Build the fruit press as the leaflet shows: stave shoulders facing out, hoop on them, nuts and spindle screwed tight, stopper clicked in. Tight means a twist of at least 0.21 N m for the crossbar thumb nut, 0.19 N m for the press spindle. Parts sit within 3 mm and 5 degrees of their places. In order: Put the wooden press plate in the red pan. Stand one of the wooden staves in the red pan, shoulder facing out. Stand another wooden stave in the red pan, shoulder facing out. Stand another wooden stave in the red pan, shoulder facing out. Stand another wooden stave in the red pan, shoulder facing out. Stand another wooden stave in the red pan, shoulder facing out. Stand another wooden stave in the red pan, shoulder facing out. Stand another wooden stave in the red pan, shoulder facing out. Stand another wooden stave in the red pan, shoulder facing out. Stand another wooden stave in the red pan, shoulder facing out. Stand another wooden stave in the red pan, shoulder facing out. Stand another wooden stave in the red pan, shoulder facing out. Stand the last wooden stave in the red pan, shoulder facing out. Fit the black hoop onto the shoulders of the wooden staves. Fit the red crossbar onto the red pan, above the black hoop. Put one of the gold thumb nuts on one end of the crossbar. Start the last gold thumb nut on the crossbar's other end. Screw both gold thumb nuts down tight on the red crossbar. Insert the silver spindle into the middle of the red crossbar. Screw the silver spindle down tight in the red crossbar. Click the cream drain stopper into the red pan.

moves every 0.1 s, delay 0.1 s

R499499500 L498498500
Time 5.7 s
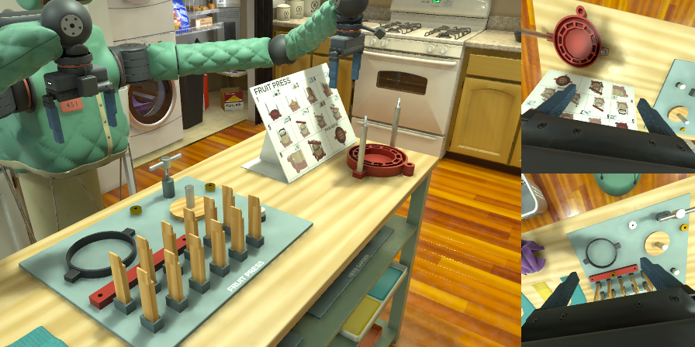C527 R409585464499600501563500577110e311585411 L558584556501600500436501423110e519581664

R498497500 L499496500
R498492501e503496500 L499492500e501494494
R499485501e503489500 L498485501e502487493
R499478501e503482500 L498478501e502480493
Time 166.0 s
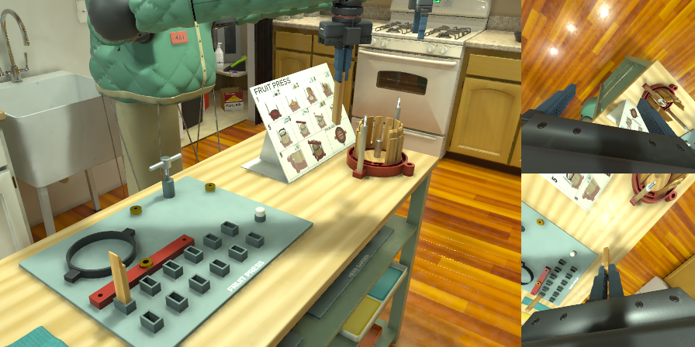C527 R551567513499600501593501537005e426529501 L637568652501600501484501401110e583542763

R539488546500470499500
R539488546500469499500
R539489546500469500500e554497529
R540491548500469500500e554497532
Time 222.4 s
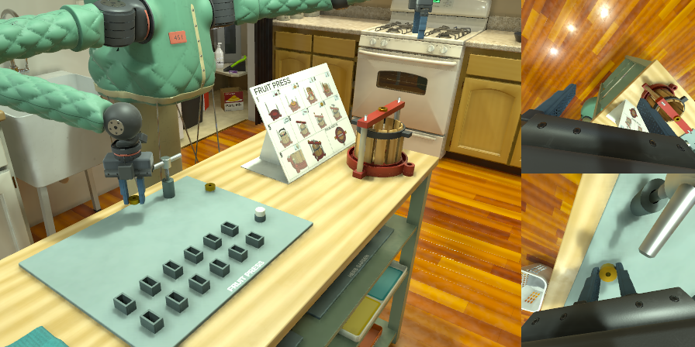C527 R420638494500600501600500507028e299555517 L637567652501600501484501401110e584543763

R523444513
R538456520e534499477 Le501501493
R549466526e546499469
R556474531e556497465
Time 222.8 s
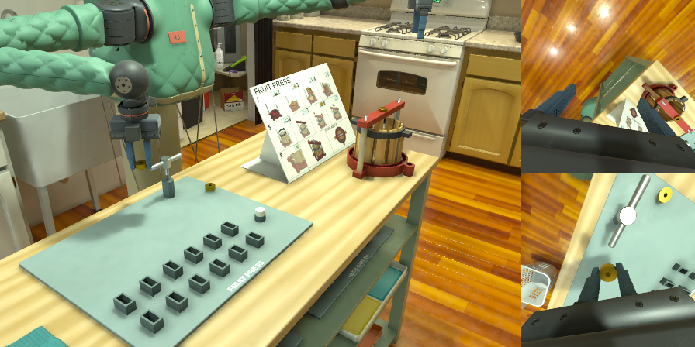C527 R431617500500600501600500507028e309554510 L637567652501600501484501401110e584543762

R556482532e560497467
R557486532500499500500e564497470
R557488532e568497472
R557488532e568497475
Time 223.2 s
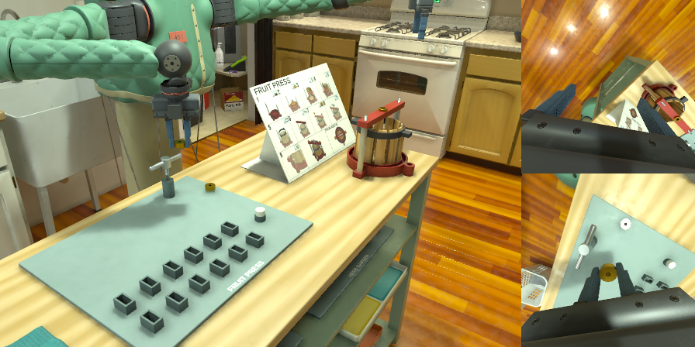C527 R454610513499600501600501507028e333552499 L637567652501600501484501401110e584543763

R557488532e572495479
R558488531500499499500
R558488530
R556488529
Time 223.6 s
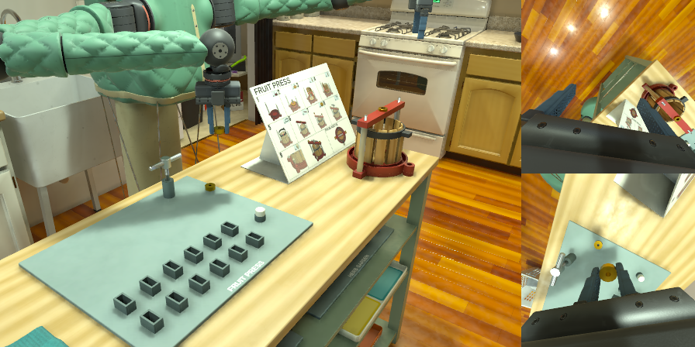C527 R479606526500600501600500508028e361550492 L637568652501600501484501401110e584543763

R556488530e574494495
R556488531
R555488530500499499500
R555489530
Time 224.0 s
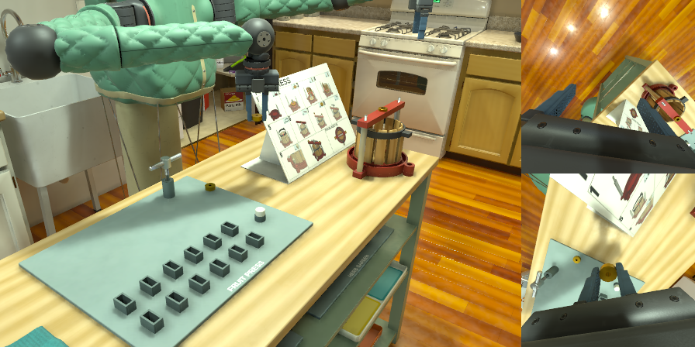C527 R503602539499600501600500508028e389548491 L637568652501600501484501401110e583543763

R556489530e572495510
R555489530
R556488531
R557488531500499500500
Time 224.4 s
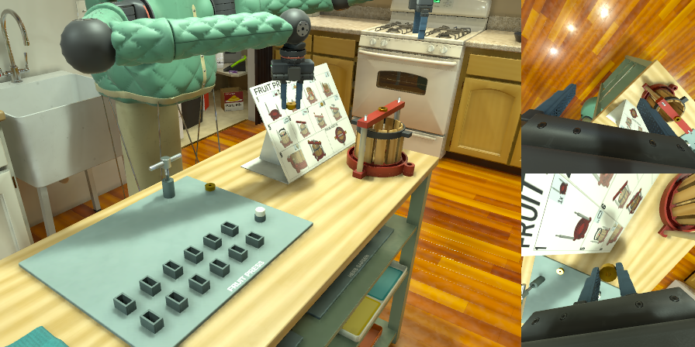C527 R527598551500600501600500509028e417545496 L637568652501600501484501401110e583543763

R555488529
R556487530e565494527
R556487530
R557487530
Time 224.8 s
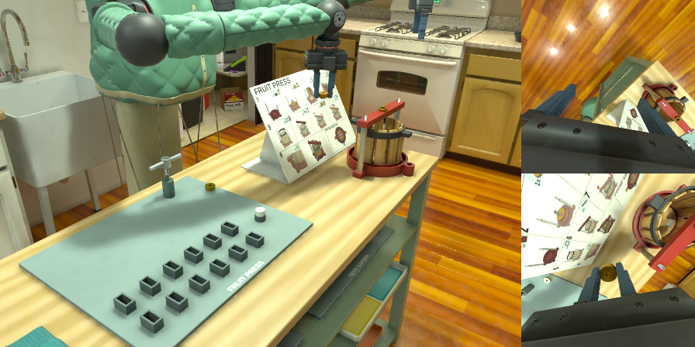C527 R550593564499600501599501510028e442542507 L637568652501600501484501401110e583543763

R557488530500499499500
R556488529
R556488529
R555490529
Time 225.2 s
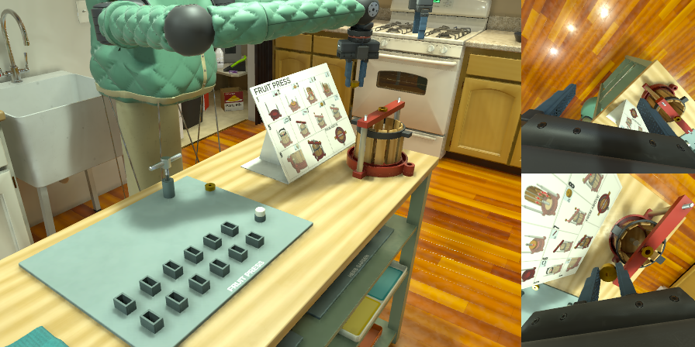C527 R575589577499600501599501511028e464540522 L637568652501600501484501401110e583543763

R555493529
R557498530500499499500
R554506528
R546520524
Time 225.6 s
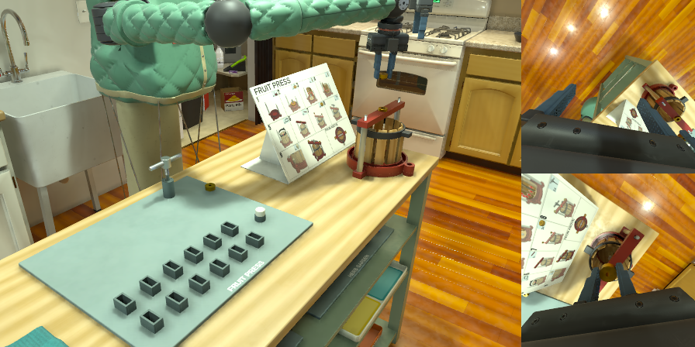C527 R598587590499600502599501512028e484540542 L637568652501600501484501401110e583543763

R534533517
R518534508
R505527502
R498514498
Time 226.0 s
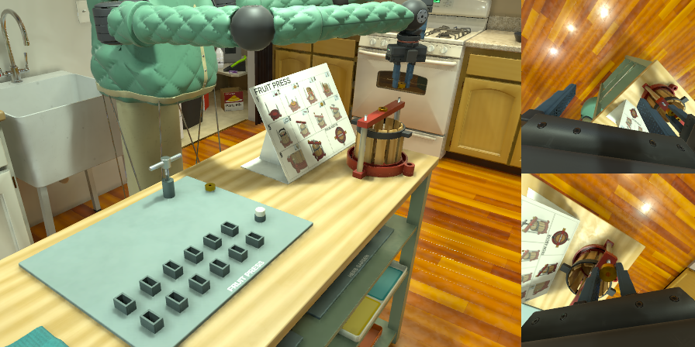C527 R611600597499600501599501512028e492546551 L637568652501600501484501401110e584542762

hold
hold
R498498500
hold
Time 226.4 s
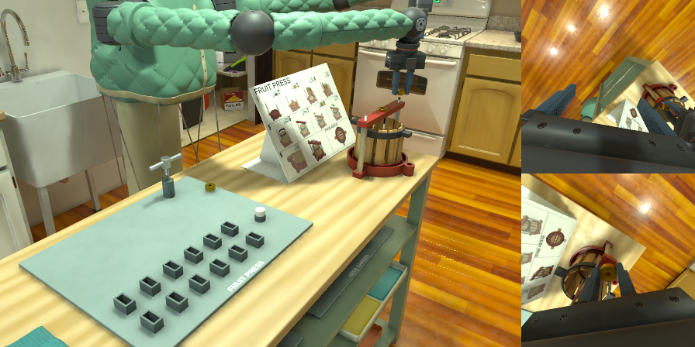C527 R611603596500600501599500512028e492547551 L637567652501600501484501401110e583542763

R498499498
R497499497
hold
R498499499
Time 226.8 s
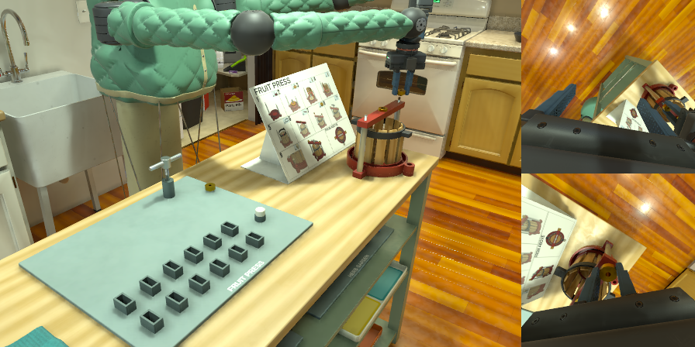C527 R611603596499600501599500512028e491547551 L637568652501600501484501401110e583542763

R498500500
R498502500
R498503500
R499504500
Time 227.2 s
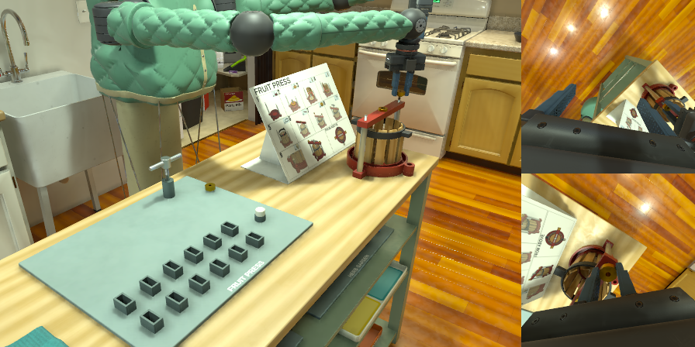C527 R611604596499600501599500512028e491548551 L637568652501600501484501401110e583543763

R498504500
R498505500
R499505499
R499503500
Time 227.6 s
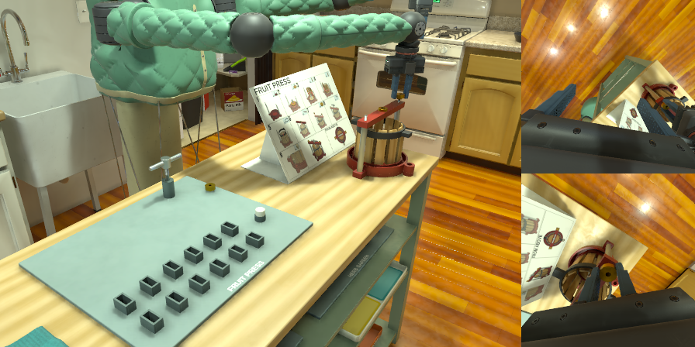C527 R611606596499600501599500512028e491549551 L637568652501600501484501401110e584543763

hold
hold
hold
R498498500
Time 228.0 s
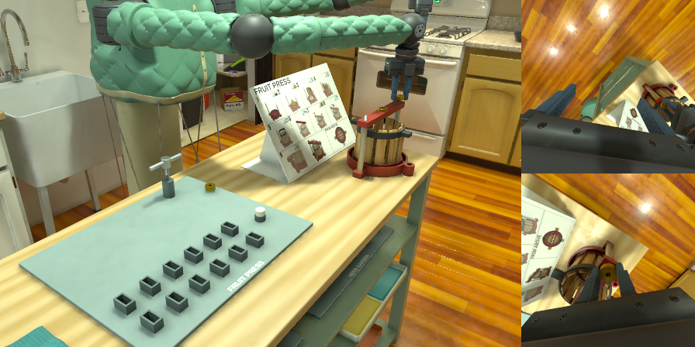C527 R611607596499600501599501512028e492550551 L637567652501600501484501401110e584543763

hold
hold
hold
R497498500
hold
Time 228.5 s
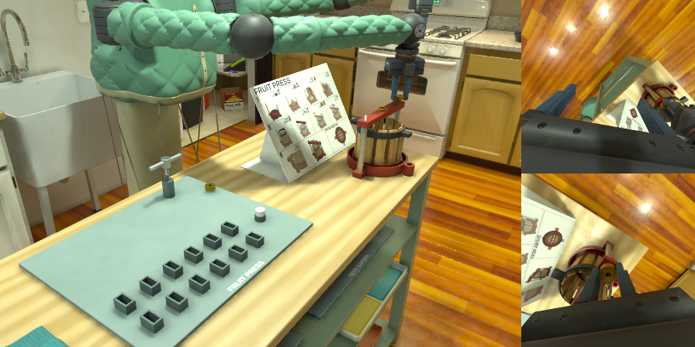C527 R611607596499600501599501512028e491550551 L637568652501600501484501401110e583543763

hold
hold
R497498500500500500522
hold
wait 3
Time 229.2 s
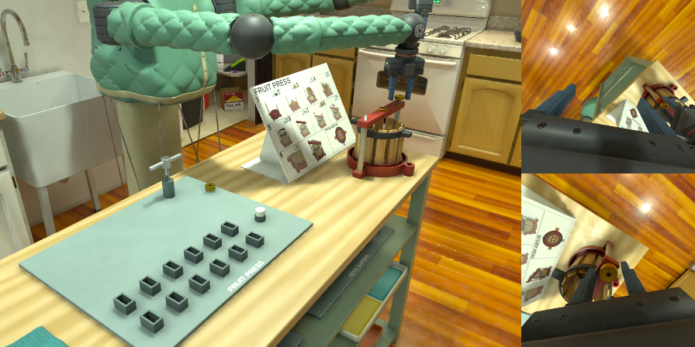C527 R610607596499600501599501512050e491549550 L637567652501600501484501401110e583542763

R499491500
R500480500
R494466497
R483456492499499499500
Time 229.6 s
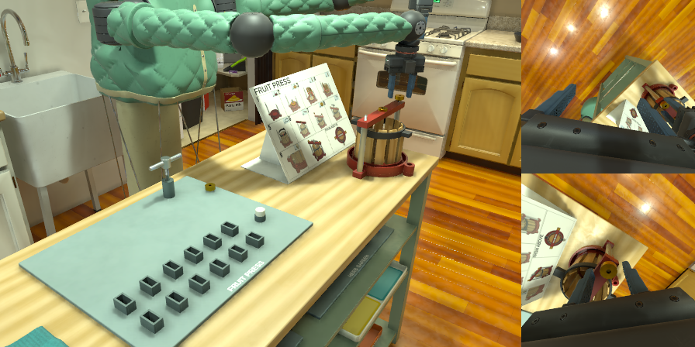C527 R611602596499600501599501512050e491546550 L637568652501600501484501401110e583543763

R467459484
R452472478500498500500
R444487473
R442498473501498501500
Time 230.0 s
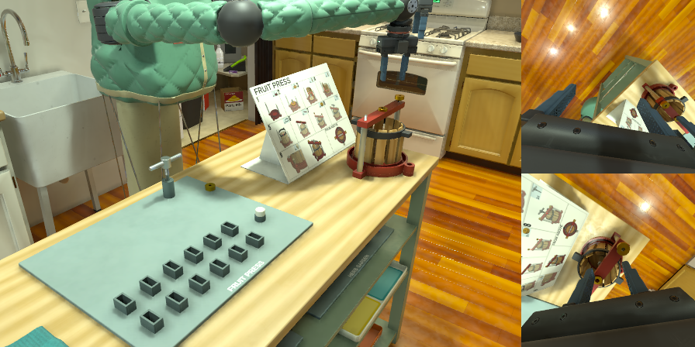C527 R596588588500600500599500514050e477539534 L637567652501600501484501401110e584542763

R441504474501498501500
R441507474500498501500
R441508474500498501500
R441508474500498501500
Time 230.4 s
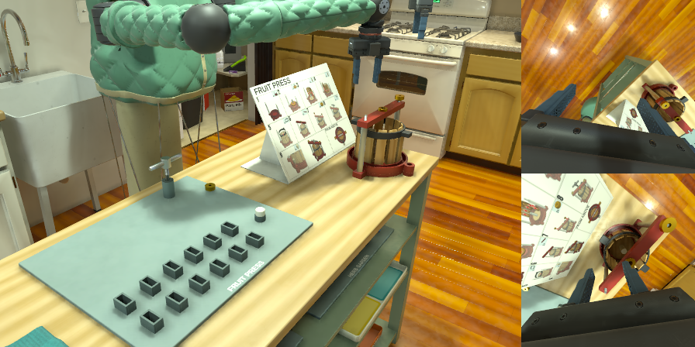C527 R572590577500600500599500517050e457541516 L637568652501600501484501401110e583543763

R442508474501498501500
R442508473501498501500
R441509472501498500500e449508474
R441509473500498500500
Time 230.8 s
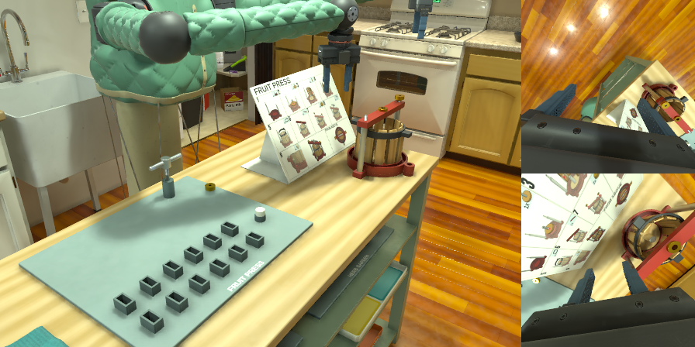C527 R549593566500600501598500520050e435544503 L637567652501600501484501401110e583543763

R440509473500498501500
R441509474500498501500
R442510473500498501500
R442510472500498501500
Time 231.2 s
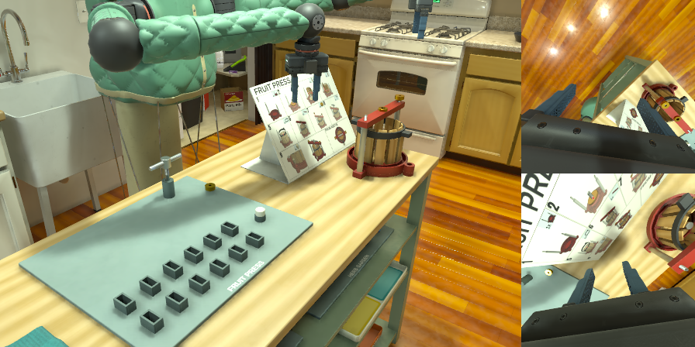C527 R525597554500600500597499523050e410547494 L637567652501600500484501401110e583543763

R443509473500498501500e444508490
R440508472500498500500e440507493
R440508472501498500500e438507496
R441509473501498500500e437506499
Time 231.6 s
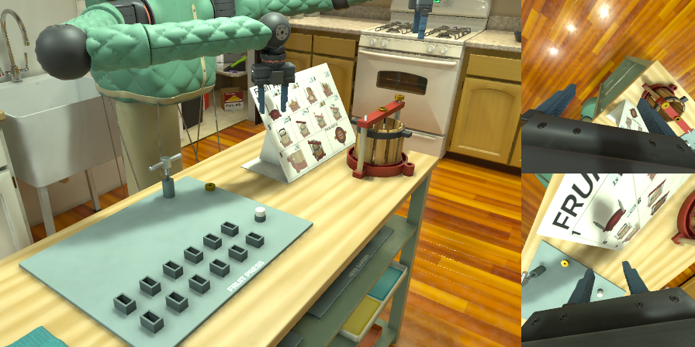C527 R501602543500600500597500525050e382549491 L637567652501600501484501401110e583542763

R443512475500498501500
R444514475500498501500
R445521475
R449529477500499500500
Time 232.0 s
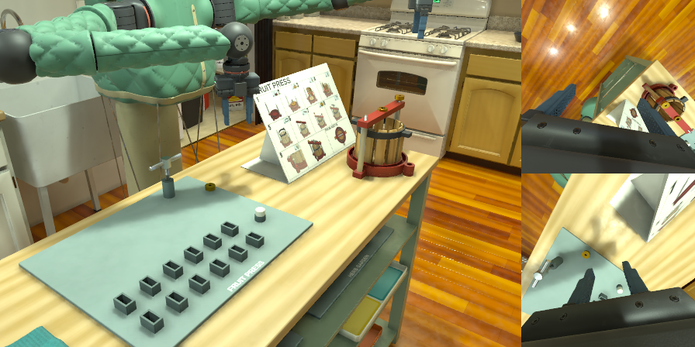C527 R478607532500600501596500528050e355553493 L637567652501600500484501401110e583543763

R460540482500499500500
R476550490e483513505
R489557496
R497556499
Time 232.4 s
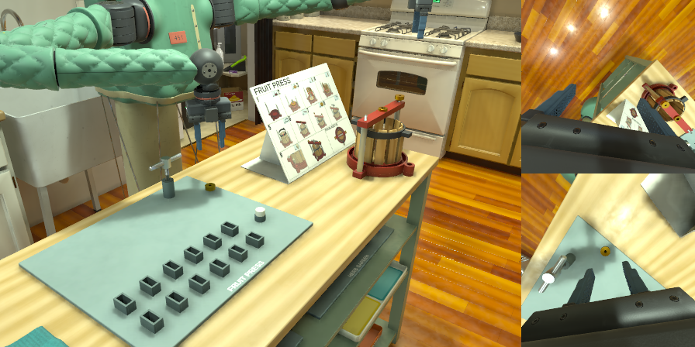C527 R464625525500600501596500529050e343558495 L637567652501600501484501401110e584543763

R499549500
R499534501
R498519501
hold
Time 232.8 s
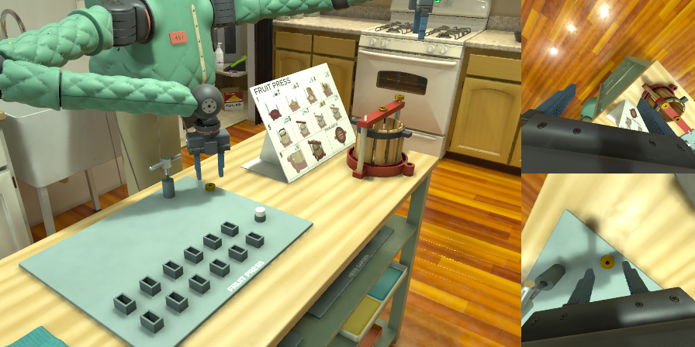C527 R464644525500600501596500529050e344564495 L637568652501600501484501401110e584543763

R499499500
hold
R500499500
R500503500500501500500
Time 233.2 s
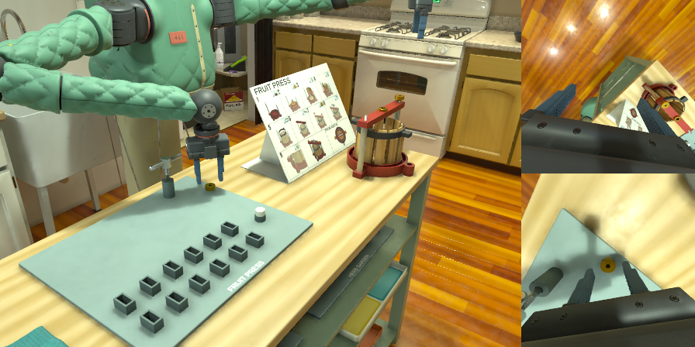C527 R464645525500600501596500529050e344564495 L637567652501600501484501401110e584543763

R499510501500503500500
R498514501500504500500
R498514501
R499510500
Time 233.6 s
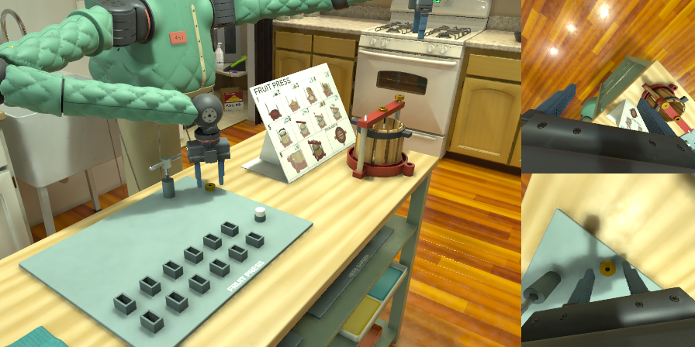C527 R464649525500600501597500525050e345566495 L637567652501600501484501401110e584543763

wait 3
R499499501
hold
R498499501
hold
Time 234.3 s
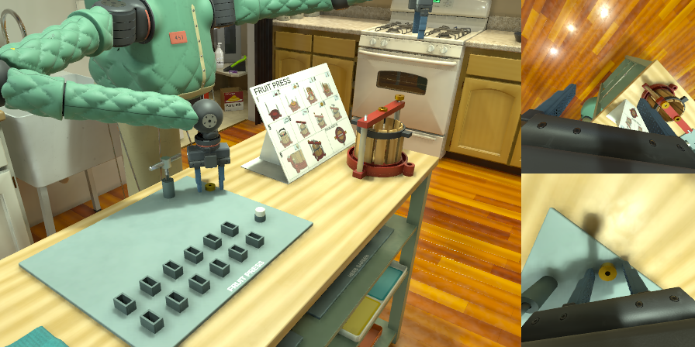C527 R464651525500600501597500525050e345566495 L637567652501600501484501401110e584543763

R498499501
hold
hold
R499499500500500500460 L499499500500500500460
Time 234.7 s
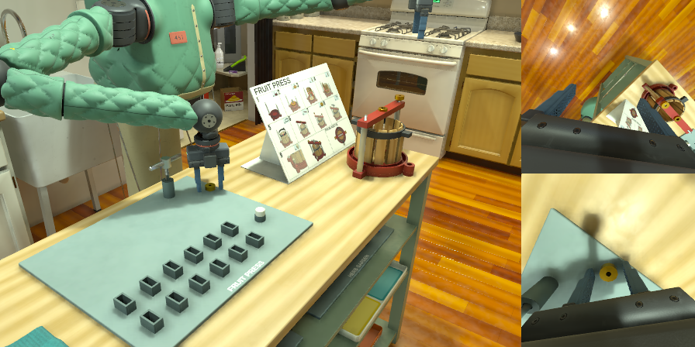C527 R464651525500600501597500525050e345566495 L637567652501600501484501401110e584543763

R499499500500500500460 L499499500500500500460
R499499500500500500460 L499498501500500500460
R499499501500500500472 L498498501500500500461
hold
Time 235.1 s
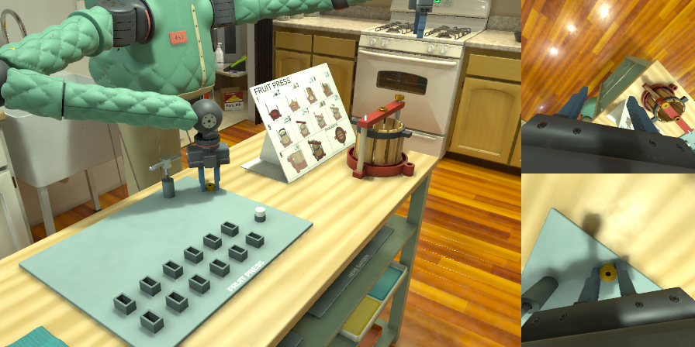C527 R464651525500600501597500525028e345566495 L637567652500600501484501401070e584543763

hold
R499499500
hold
R499496500 L499495500500499500500
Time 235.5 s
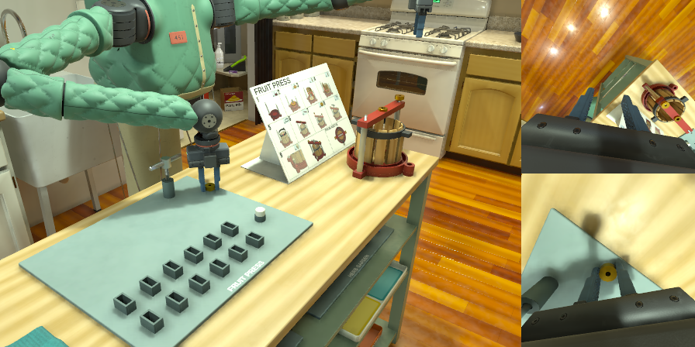C527 R464651525500600501597500525028e345566495 L637568652500600501484501401050e584543763

R499485500e503493498 L497485497500497500500
R499472500 L494477490500493500500
R500455500 L486480475500483500500
R503445501500499500500 L479490460500474500500
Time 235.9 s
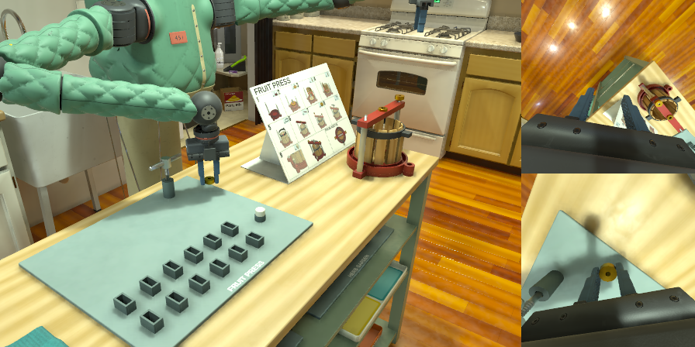C527 R463641525500600501597500525028e343562496 L635561647500600501496501400050e585541758

R515442503500496500500 L475503451500468500500e510498458
R529449506500493500500 L475514451500467500500e508499461
R543455510500491500500 L475523450500467500500
R549464513500489500500e559489489 L476527452500467500500
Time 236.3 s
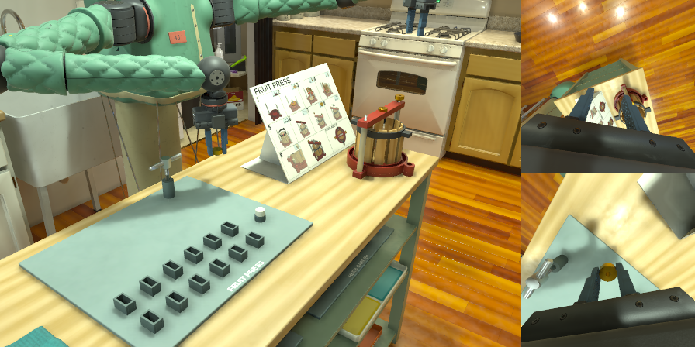C527 R474620527500600501594500534028e354557493 L625566626500600501541501409050e588540744

R554468514500488500500 L475529451499466500500
R554472514499487500500 L475529454499468499500
R556474516499486500500 L475533454499469499500e504513457
R557477516500487499500 L477538457500471500500e503515456
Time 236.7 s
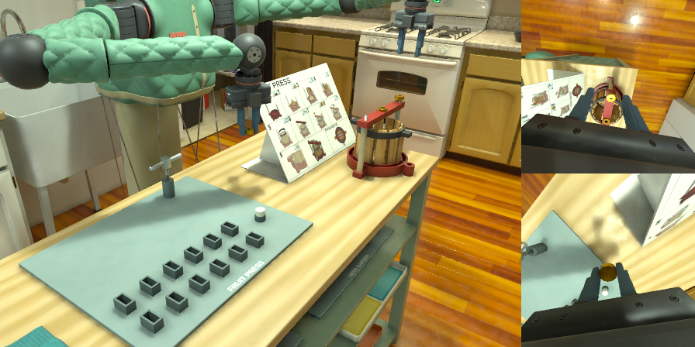C527 R497609533499600501586501551028e379552491 L616580605500600501578501437050e590544729

R557478515500487499500 L482543466500476500500e501518464
R559479514500486499500e567494507 L486546475499482500500e501521473
R559480515500486500500 L493539488499490500500
R560476515500487500500 L497524496
